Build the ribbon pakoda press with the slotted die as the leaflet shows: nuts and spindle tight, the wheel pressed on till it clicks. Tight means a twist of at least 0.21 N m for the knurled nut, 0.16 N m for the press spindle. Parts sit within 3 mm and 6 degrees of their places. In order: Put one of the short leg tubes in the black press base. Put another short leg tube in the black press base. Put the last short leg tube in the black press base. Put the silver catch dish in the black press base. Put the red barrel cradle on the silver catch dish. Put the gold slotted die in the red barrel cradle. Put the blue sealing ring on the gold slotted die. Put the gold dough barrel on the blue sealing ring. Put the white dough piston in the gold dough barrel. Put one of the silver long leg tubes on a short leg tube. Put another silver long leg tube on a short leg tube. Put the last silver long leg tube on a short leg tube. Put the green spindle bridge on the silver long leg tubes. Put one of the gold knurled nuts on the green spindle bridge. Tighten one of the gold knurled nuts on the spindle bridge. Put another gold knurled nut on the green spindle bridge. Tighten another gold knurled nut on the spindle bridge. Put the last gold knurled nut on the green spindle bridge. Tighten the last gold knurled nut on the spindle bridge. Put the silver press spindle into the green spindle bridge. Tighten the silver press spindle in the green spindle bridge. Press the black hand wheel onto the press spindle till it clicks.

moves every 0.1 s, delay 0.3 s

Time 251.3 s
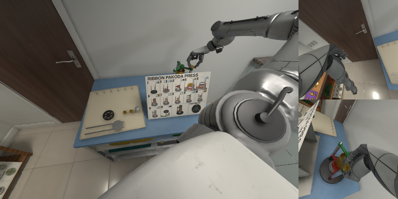C550 R577602418500600500410500543020t515531634i526568635m506567635r489547560e611519330 L356542296500600500558500418104t509510633i525388635m507387635r489387631e347546208 E465550

Rt497510497
R500499498500508500500t497510497
R501500497500522499500t497510497
R501500497500533499500t497510498
R501499497501535500500t497510498
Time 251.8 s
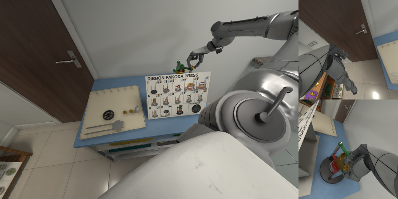C550 R577602418500600500411500545020t515531634i526568635m507567635r489547560e612519329 L356542296500600500558500418104t509510633i525388635m507387635r489387631e347546208 E465550

R500499498501534501500t497509498
R500499498501533501500t497509497m499492497
R499499497501533500500t497509497
R499499497501534500500t497509497
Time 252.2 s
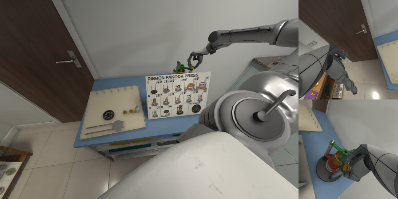C550 R577602418501600499439501580020t516532634i526568635m507568635r489547560e619520320 L356542296500600500558500418104t509510633i525388635m507387635r489387631e347546208 E465550

R499499498501537500500t497509498
R499499498501541500500t497509498
R499499498501547500500t497509498
R499499498501551500500t497509498
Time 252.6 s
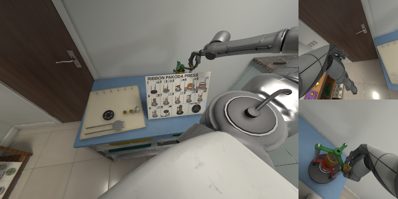C550 R577602418500600499485501599019t516533634i526569635m507568635r489547560e619520319 L356542296500600500558500418104t509510633i525388635m507387635r489387631e347546208 E465550

R499499498500553499500t497509498
R499499498500554499500t497509497
R499499498500553499500t497509497e464497541
R499499498499553499500t497509497
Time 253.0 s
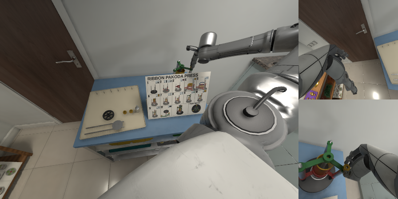C550 R577602418499600500553500585020t516532634i526568635m507567635r489547560e613520329 L356542296500600500558500418104t509510633i525388635m507387635r489387631e347546208 E465550

R500499498499553499500t497510497
R500499498499553499500t497510497e458501535
R499498498499553499500t497511498m500494498
R499498498499553499500t498506499i499499500m500497499
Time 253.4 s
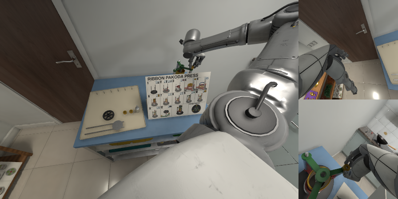C550 R577603418499600501597501523020t515532634i526568635m507567635r489547560e599519344 L356543296500600500558500418104t509510633i525388635m507387635r489387631e347547208 E465550

R499499498499553499500t500501500i500501500m500501500e462509526
R499499498499541499500t500500499
R499498499500520500500t500499500i500501500m500501500
R500498499500505500500t500499500m500501500
